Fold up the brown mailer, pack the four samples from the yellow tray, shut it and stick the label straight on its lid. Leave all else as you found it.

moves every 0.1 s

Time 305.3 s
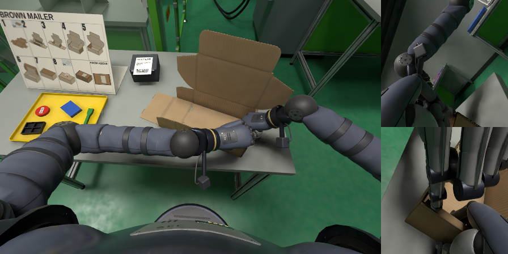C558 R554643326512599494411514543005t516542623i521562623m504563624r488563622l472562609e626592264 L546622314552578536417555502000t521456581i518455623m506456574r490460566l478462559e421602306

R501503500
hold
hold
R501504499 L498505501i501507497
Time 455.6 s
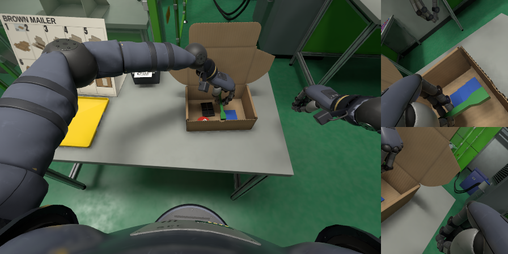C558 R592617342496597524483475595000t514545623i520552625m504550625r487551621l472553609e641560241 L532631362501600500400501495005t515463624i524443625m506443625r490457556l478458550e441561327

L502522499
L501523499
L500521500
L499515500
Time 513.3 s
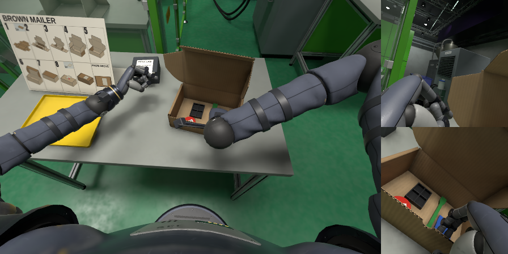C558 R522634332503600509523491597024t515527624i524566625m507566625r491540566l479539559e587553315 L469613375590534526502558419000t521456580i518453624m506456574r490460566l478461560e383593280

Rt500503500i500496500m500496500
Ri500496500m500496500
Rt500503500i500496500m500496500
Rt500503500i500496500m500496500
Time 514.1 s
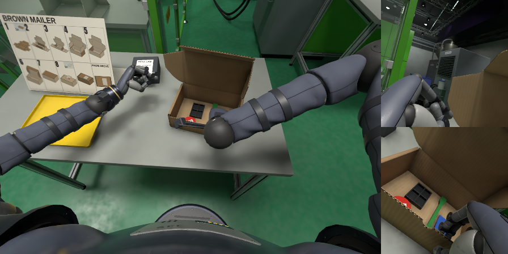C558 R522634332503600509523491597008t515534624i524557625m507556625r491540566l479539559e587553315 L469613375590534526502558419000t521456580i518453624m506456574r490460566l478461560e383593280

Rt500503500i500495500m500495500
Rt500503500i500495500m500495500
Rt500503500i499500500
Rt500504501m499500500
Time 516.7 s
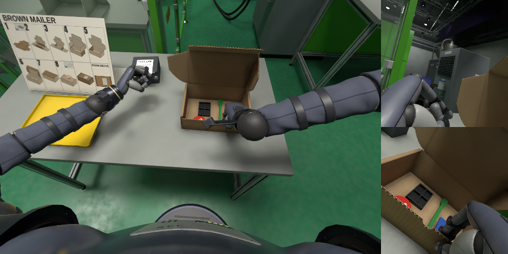C558 R536633338500600509500491600000t516539623i523551625m506550624r490542556l478542551e607549305 L469613375590534526501558419000t521456580i518453624m506456574r490460566l478461560e383593280

R506501503500497500500
hold
R500501500
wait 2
R500503500
R500504500
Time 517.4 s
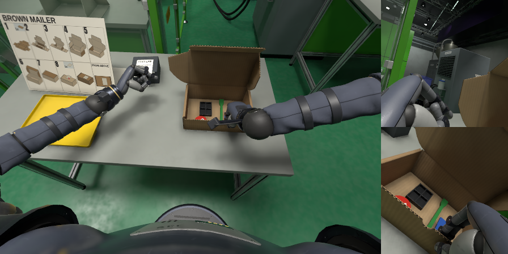C558 R538634338500600510497490600000t516539623i523551625m507550624r490543556l478542551e609549303 L469613375590534526502558419000t521456580i518453624m506456574r490460566l478461560e383593280

R500505500t503537478m497483490
R500506500
R500507500
R500508500
R500509500
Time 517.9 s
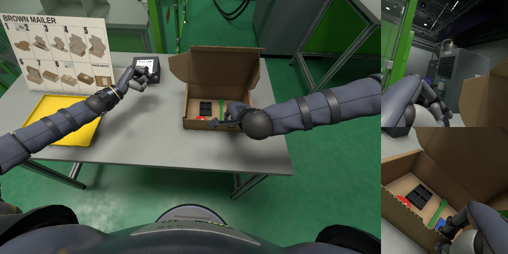C558 R538634339500599510498490599000t516539623i523551625m507549624r490543556l478542551e609549304 L469613375590534526502558419000t521456580i518453624m506456574r490460566l478461560e383593280

R500510500e502512499
R500511500t505538478m497482488
R500501502500500500500e501499500 L500501502
R500501501499500500500 L500501502
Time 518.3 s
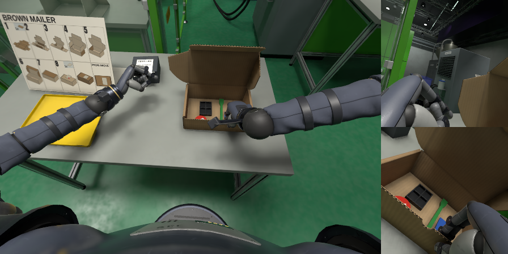C558 R538633339500599510498490599000t516538623i523550625m506549624r490543556l478542551e610550303 L469612375590534526502558419000t521456580i518453624m506456574r490460566l478461560e383593280

hold
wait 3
R500502499
R500503499499500500500
R500505499
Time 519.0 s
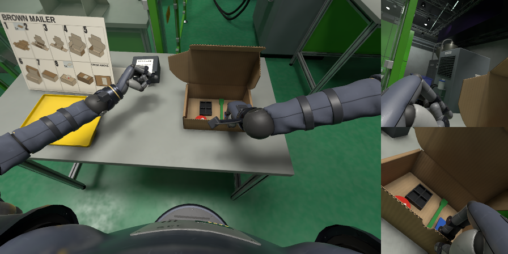C558 R538633339500600510498490600000t516539623i523550625m506549624r490543556l478542551e610550302 L469612375590534526502558419000t521456580i518453624m506456574r490460566l478461560e383593280

R500506499
R500508499
hold
R500509499
hold
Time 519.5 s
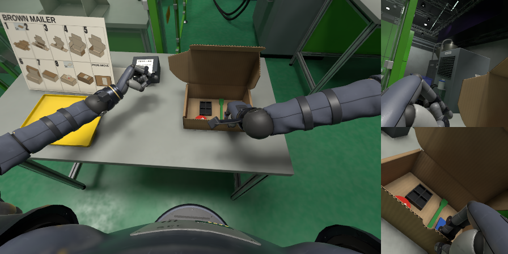C558 R538633339500599510498490599000t516539623i523550625m506549624r490543556l478542551e610550303 L469612375590534526502558419000t521456580i518453624m506456574r490460566l478461560e383593280

hold
hold
L502501508499500499500
L504501515498500498500
R500510499 L507501523497500497500
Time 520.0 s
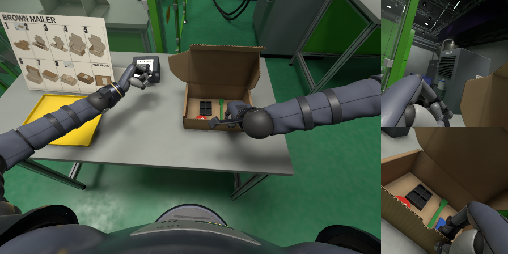C558 R538633339500599510498490599000t516539623i523550625m506549624r490543556l478542551e610550303 L470612379591533526503557418000t521456580i518453624m506456574r490460566l478461560e385593283

L510502528497500497500
L516503527496499496500
L521504522495499494500
L526504512494499493500
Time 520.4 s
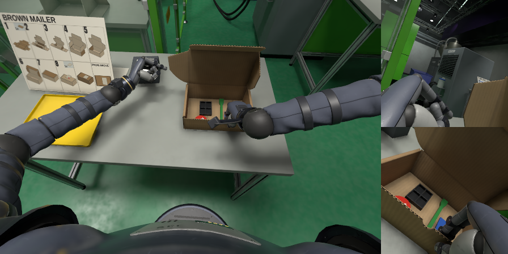C558 R538633339500599510498490599000t516538623i523550625m506549624r490543556l478542551e610550303 L478613389593527524507551414000t521456580i518453624m506456574r490460566l478461560e393595292

L529503504495498494500
L525502500496498496500
L517502500497499497500
L508501500
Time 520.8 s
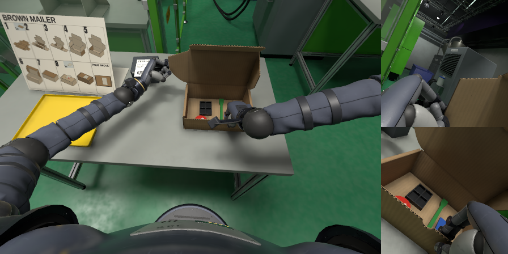C558 R538633339500599510498490599000t516538623i523550625m506549624r490543556l478542551e610550303 L487613389594523524512546412000t521456580i518453624m506456574r490460566l478461560e400601293

L503501501
hold
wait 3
L500502502
hold
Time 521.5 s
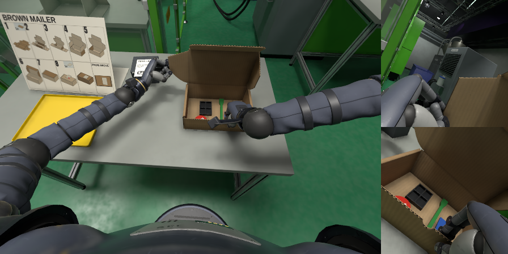C558 R538633339500599510498490599000t516539623i523550625m506549624r490543556l478542551e610550303 L487614389594523524512546412000t521456580i518453624m506456574r490460566l478461560e400602293

L500502502
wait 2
L500501502
L499501499500499500500
L497501493499498501500
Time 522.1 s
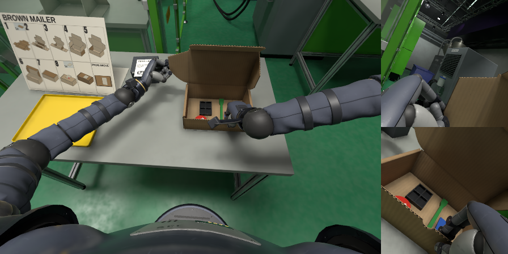C558 R538633339500599510498490599000t516538623i523550625m506549624r490543556l478542551e610550303 L487614388594523525513546412000t521456580i518453624m506456574r490460566l478461560e400602293

L496501488498497501500
L497501486498496501500
L500501486499496502500
L501501486499497502500
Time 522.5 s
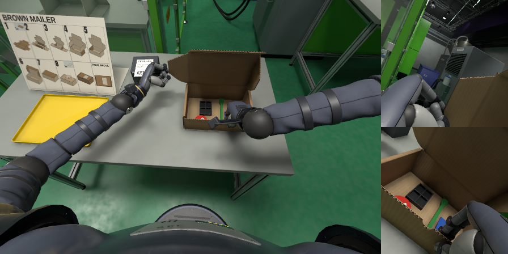C558 R538633339500599510498490599000t516538623i523550625m506549624r490543556l478542551e610550303 L486614382592526530517544412000t521456580i517452625m506456574r490460566l478461560e399608284

L502501486499497501500
L503502486499497501500
L505502487499497501500
L507502487499496501500
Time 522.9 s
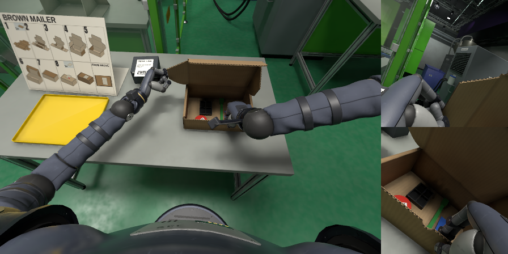C558 R538633339500600510498490599000t516538623i523550625m506549624r490543556l478542551e610550303 L487614376590528534520543412000t521456580i517451625m506456574r490460566l478461560e402616275

L509503488499496501500
R500509501 L511503489498497500500
L510502493498498500500i500502499
hold
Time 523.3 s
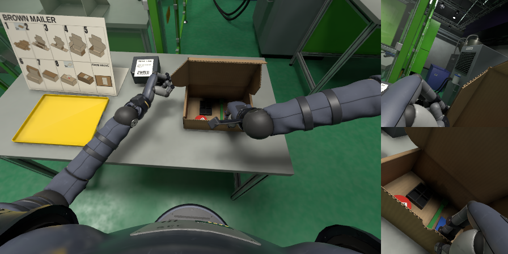C558 R538633339500600510498490599000t516538623i523550625m506549624r490543556l478542551e610550303 L489614372588530538524542412000t521456580i517451625m506456574r490460566l478461560e410623267

hold
L503501501
hold
L502501500500502499500
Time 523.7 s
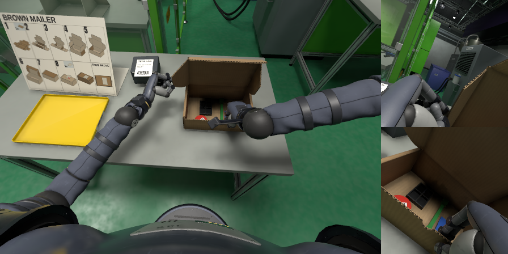C558 R538633339500600510498490599000t516538623i523550625m506549624r490543556l478542551e610550303 L490615371588529538524542412000t521456581i517452624m506456574r490460566l478461560e410624266

L498501499501503498500
L497501498501505499500t501500500
L497502499501505500500
L499501499501504500500
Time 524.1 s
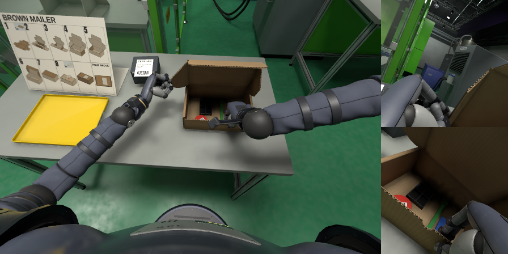C558 R538633339500600510498490599000t516538623i523550625m506549624r490543556l478542551e610550303 L488615370590528533519543412000t521456580i517453624m506456574r490460566l478461560e404619269

L504501498
L509500497
L513499497500499501500
L517498497499497502500
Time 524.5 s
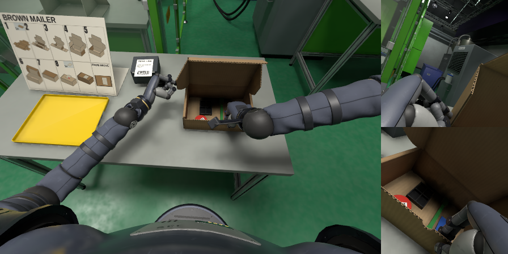C558 R538633339500600510498490599000t516538623i523550625m506549624r490543556l478542551e610550303 L492614368590529533518544412000t522456580i517454624m506456574r490460566l478461560e405620269

L519499497498494502500
L520499499497492502500
L520499501496491503500
L515499502497492502500
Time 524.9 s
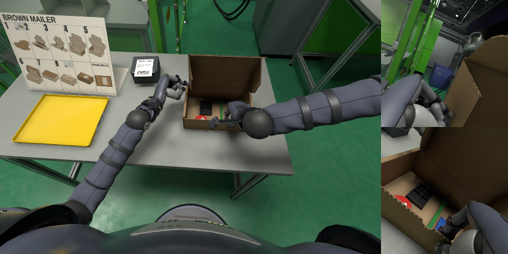C558 R538633339500600510498490599000t516538623i523550625m506549624r490543556l478542551e610550303 L500614368585533541527540413000t522456580i518454624m506456574r490460566l478461560e424630262

L508500502498496501500
Li499498500
Li499497500
hold
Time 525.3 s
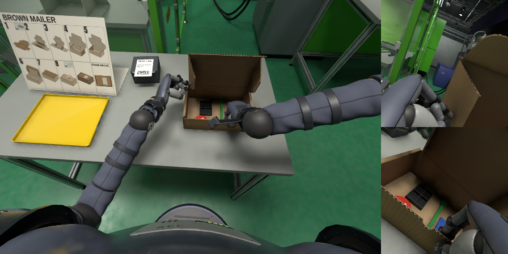C558 R538633339500600510498490599000t516538623i523550625m506549624r490543556l478542551e610550303 L500614368584534543528540413000t522456580i518454624m506456574r490460566l478461560e430632260

Li499496501
Le496497501
Li499495501e487494506
Li499494501e480493510
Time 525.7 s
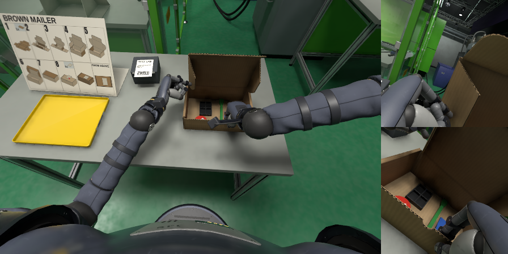C558 R538634339500599510498490599000t516538623i523550625m506549624r490543556l478542551e610550303 L500614368584534543528540413000t522456580i517453624m506456574r490460566l478461560e427631261

Li498494501e479492511
Li498493501e480491511
R500510498 Li498493501e481490512
Lt499500500i498493501e481490512
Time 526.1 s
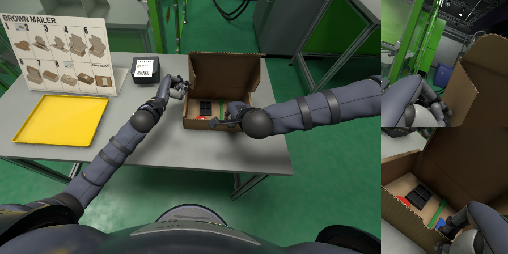C558 R538634339500599510498490599000t516538623i523550625m506549624r490543556l478542551e610550303 L501614368584534543528540413000t522456580i517451625m506456574r490460566l478461560e419627266

Li498493501e481489513
Le481487514
Le482486515
L501501502e484486516
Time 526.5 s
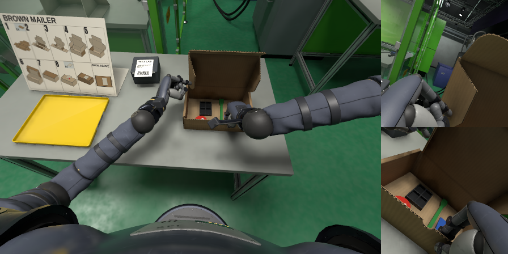C558 R538634339500599510498490599000t516538623i523550625m506549624r490543556l478542551e610550303 L501614368584534543528540413000t521456580i517450625m506456574r490460566l478461560e411622272

L506500503498497500500e495492513
L511498503497494501500
L515496505497493501500
L515496507497492501500
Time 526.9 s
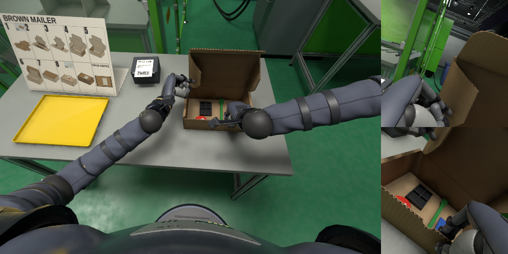C558 R538634339500599510498490599000t516538623i523550625m506549624r490543556l478542551e610551303 L504613369580536548535538414000t521456580i517449625m506456574r490460566l478461560e412621276

L514496509497492501500
L513497511497493501500
L511498512497492500500e522504510
L509499513497492499500
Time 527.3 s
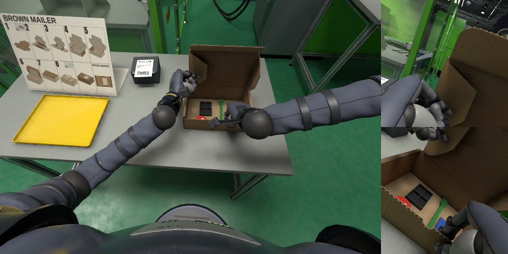C558 R538634339500599510498490599000t516538623i523550625m506549624r490543556l478542551e610550303 L509611374573539557546534418000t521456580i517449625m506456574r490460566l478461560e422623280

L508500512497493499500i499496500
L507500512497494500500
L505500510498495500500
L504501509499495500500
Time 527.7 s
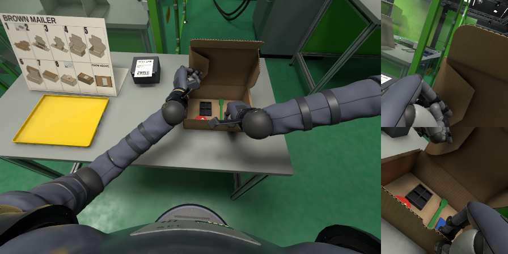C558 R538634339500599510498490599000t516538623i523550625m506549624r490543556l478542551e610550303 L511611378568540561553531421000t521456580i517451625m506456574r490460566l478461560e430624282

Li498493501
hold
hold
L500501504
L500501506i498493501
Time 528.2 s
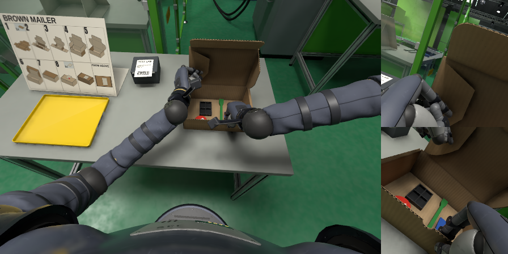C558 R538634339500599510498490599000t516538623i523550625m506549624r490543556l478542551e610550303 L511611379567540562554531422000t521456580i517451625m506456574r490460566l478461560e432625283

L500501506
Li498492501
L499502497500502501500
L497502491501504501500
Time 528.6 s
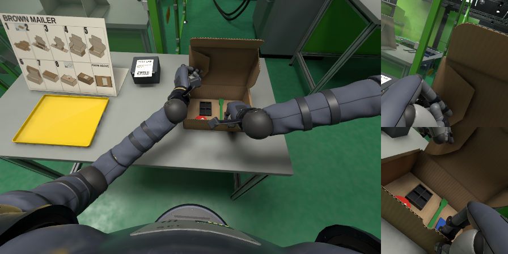C558 R538634339500599510498490599000t516538623i523550625m506549624r490543556l478542551e610550303 L511611379567541562553531421000t521456580i517449625m506456574r490460566l478461560e431624283

L493503485502507501500
L489504483503511500500
L485505485504513499500e460492490
L482506488505514500500i499496501
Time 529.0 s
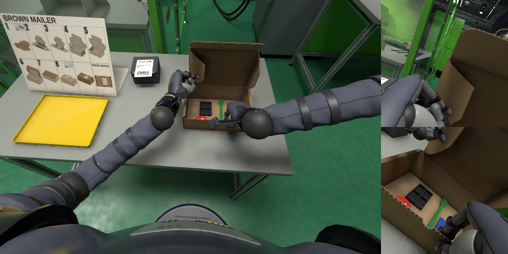C558 R538634339500599510498490599000t516538623i523550625m506549624r490543556l478542551e610550303 L507612372576538553541536416000t521456580i516448626m506456574r490460566l478461560e419623279

L480505493504514501500
L478504498504514501500i499497500
L478503502503515502500i500502499
L479503506502515504500i501506498
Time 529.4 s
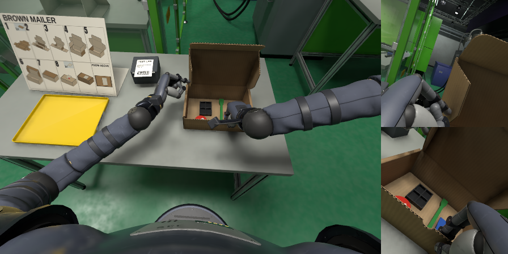C558 R538634339500599510498490599000t516538623i523550625m506549624r490543556l478542551e610550303 L498613369585537538522541412000t521456580i516448626m506456574r490460566l478461560e402615277

L481504510502514505500i501504499
L484507513501513505500i500499500
L489509516501513505500i500498501
L494509519502514506500i500499500
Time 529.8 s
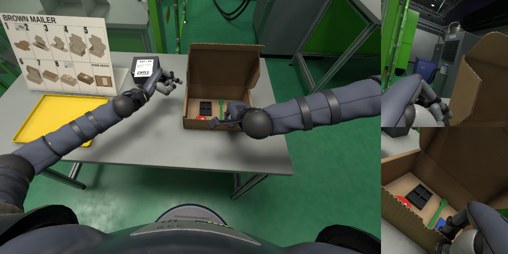C558 R538634339500599510498490599000t516538623i523550625m506549624r490543556l478542551e610550303 L491616373588543521500545411000t521456580i518453624m506456574r490460566l478461560e394603285

L498509523503513506500
L500509526503512505500
L503511526502512505500i500501500
L505513524502512506500i500500501
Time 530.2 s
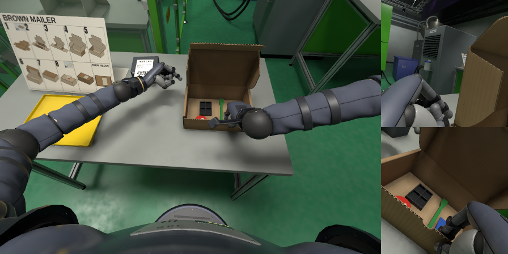C558 R538634339500599510498490599000t516538623i523550625m506549624r490543556l478542551e610550303 L491620382587549506479548415000t521456580i518452624m506456574r490460566l478461560e398595298

L510516519503511505500
L514519513503510504500
L518519507502509503500
L520516503501507502500
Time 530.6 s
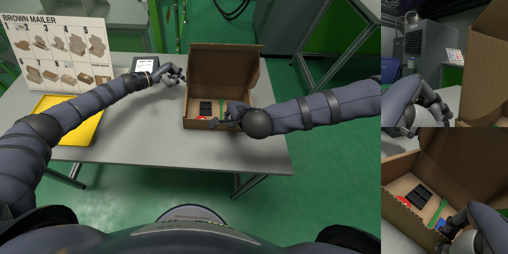C558 R538634339500599510498490599000t516538623i523550625m506549624r490543556l478542551e610550303 L497627388584554494463550421000t521456580i518453624m506456574r490460566l478461560e410594307

L517514500500505501500
L512509500500503500500
L506505500
hold
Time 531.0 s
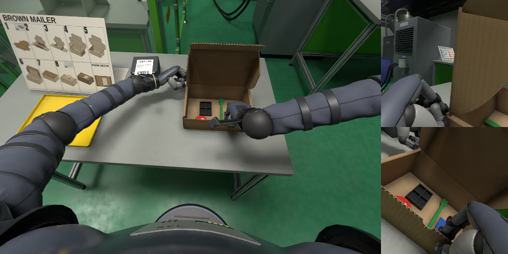C558 R538634339500599510498490599000t516538623i523550625m506549624r490543556l478542551e610550303 L502631387583554490459550424000t521456580i518453624m506456574r490460566l478461560e416596309

L500501501
hold
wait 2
L500501500
L500500498e498503497
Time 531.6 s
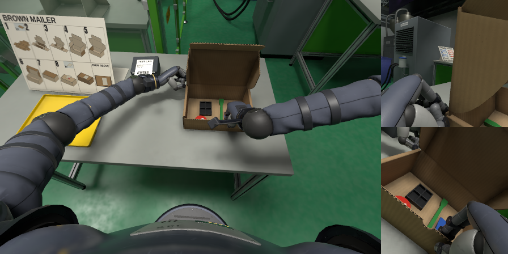C558 R538634339500599510498490599000t516538623i523550625m506549624r490543556l478542551e610550303 L502631387583554490459550424000t521456580i518453624m506456574r490460566l478461560e416596309

L500500498
L500501498i499499500
L500502498
L500501501
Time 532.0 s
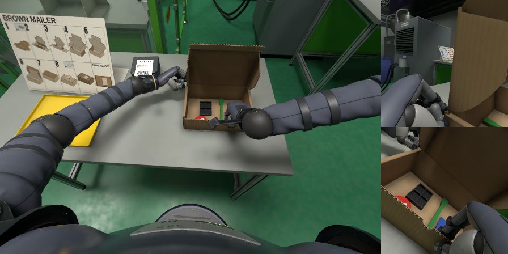C558 R538634339500599510498490599000t516538623i523550625m506549624r490543556l478542551e610550303 L502631386583554491459550423000t521456580i517451625m506456574r490460566l478461560e415597308

L501501502
Li500499500
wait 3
R501506499
R501504499t503530486i496485493m498487492
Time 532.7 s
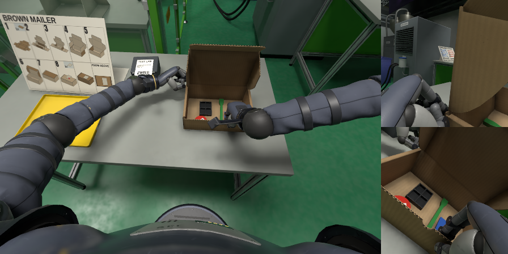C558 R538634339500600510498490599000t516538623i523550625m506549624r490543556l478542551e610550303 L502631386583554490459550424000t521456580i517453624m506456574r490460566l478461560e415597308

R501503499t501511497i499495498m499495498
Rt500499500i500501500m500501500
R500503499t500498500i500502500m500502500
Rt500497499i500503499m500503499
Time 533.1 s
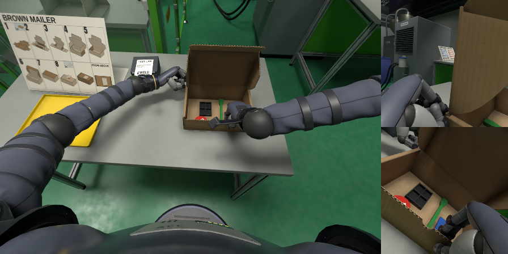C558 R538634338500600509498491600001t516536624i524553625m506551624r490543556l478542551e610550302 L502631386583554490459550424000t521456580i518454624m506456574r490460566l478461560e415597307

Rt500496500i500504500m500504500
Rt499492500i500511500m500512500r500498504l500498504
Rt499495501m500510501l500499503 L500500500i499498501
Rt499498500i500506500r500498507l501498506
